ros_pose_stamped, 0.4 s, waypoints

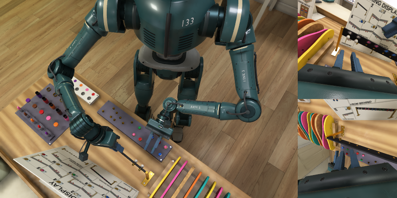R 478 -136 186, 4 46 -89, -11 -88 -46, 17. L 437 -21 107, 85 -32 -41, -29 -95 14, 22. Base. Camera 698 47 1037, -47 -10 -88, -17 99 -3
right_pose: {position: {x: 0.4784, y: -0.1361, z: 0.1860}, orientation: {x: -0.969, y: 0.058, z: -0.008, w: 0.239}}
right_gripper: {position: 0.0170}
left_pose: {position: {x: 0.4370, y: -0.0206, z: 0.1070}, orientation: {x: 0.835, y: -0.087, z: 0.525, w: 0.136}}
left_gripper: {position: 0.0220}
base: {forward: 0.0000, left: 0.0000, turn_left: 0.000}

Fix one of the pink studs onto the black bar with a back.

right_pose: {position: {x: 0.3870, y: -0.1782, z: 0.1425}, orientation: {x: -0.948, y: -0.082, z: -0.216, w: 0.218}}
left_pose: {position: {x: 0.4049, y: 0.0164, z: 0.0862}, orientation: {x: 0.944, y: 0.012, z: 0.319, w: 0.084}}
base: {forward: 0.0000, left: 0.0001, turn_left: 0.000}
